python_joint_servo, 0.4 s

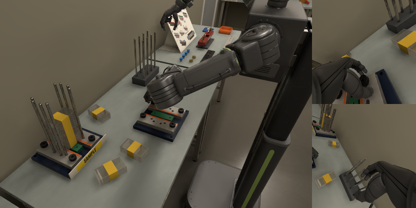R joints 127 54 -121 118 83 -51 45, 508 -166 334, 0 0 -100, 92 40 0, 38, tips 13 14 104, 20 65 106, 5 65 105, -8 34 55, -18 32 50. L joints 63 37 -101 113 21 -81 105, 467 111 54, 1 -1 -100, -97 -24 0, 38, tips 12 -14 104, 20 -65 105, 6 -65 105, -9 -33 55, -18 -33 50. Torso joints 844. Base. Camera 103 882 691, 33 -72 -61, -91 -42 1
right.servo_j([2.210, 0.943, -2.114, 2.067, 1.443, -0.889, 0.779])
right.gripper.move(0.038)
right.move_thumb(0.013, 0.014, 0.104)
right.move_index(0.020, 0.065, 0.106)
right.move_middle(0.005, 0.065, 0.105)
right.move_ring(-0.008, 0.034, 0.055)
right.move_little(-0.018, 0.032, 0.050)
left.servo_j([1.108, 0.647, -1.764, 1.967, 0.369, -1.410, 1.824])
left.gripper.move(0.038)
left.move_thumb(0.012, -0.014, 0.104)
left.move_index(0.020, -0.065, 0.105)
left.move_middle(0.006, -0.065, 0.105)
left.move_ring(-0.009, -0.033, 0.055)
left.move_little(-0.018, -0.033, 0.050)
torso.move(0.844)
base.move(0.000, 0.000, 0.000)

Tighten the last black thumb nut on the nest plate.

right.servo_j([2.208, 0.944, -2.118, 2.070, 1.436, -0.883, 0.783])
right.move_index(0.019, 0.065, 0.106)
left.servo_j([1.526, 0.331, -2.257, 1.845, 0.834, -1.412, 2.536])
left.gripper.move(0.039)
left.move_index(0.021, -0.065, 0.106)
left.move_middle(0.006, -0.066, 0.105)
torso.move(0.847)
